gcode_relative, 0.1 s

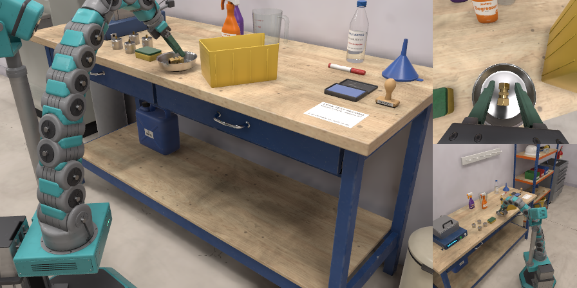R 429 426 715, 48 25 -84, 45 -89 0, 44. Camera 527 -1165 1194, 1 88 -48, 100 -3 -3

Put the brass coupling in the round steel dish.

G91 G1 X-3.1 Y-1.0 Z10.2 A0.0 B0.0 C0.0 S56.0
